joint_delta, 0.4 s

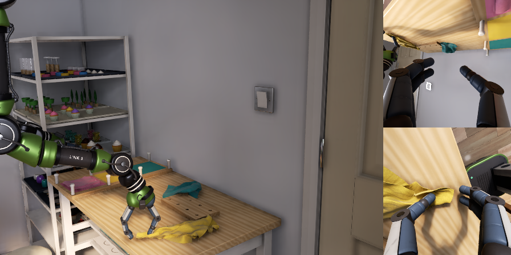R joints 10 -11 83 -17 -39 -161, 397 -305 800, -11 -6 -99, -93 36 8, 45, tips 0 -32 145, 12 31 146, -12 31 146. L joints -21 -37 108 -78 -27 -22, 389 124 962, 71 -50 -50, 58 81 0, 50, tips 0 34 146, 12 -33 147, -12 -33 147. Torso joints 802. Base. Camera -134 -1303 1383, 59 78 -21, 80 -60 -3

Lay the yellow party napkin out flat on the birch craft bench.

R497484513498499504501t500499501i500500500m500500500 L500500500501500499499t500500500i500500500m500500500
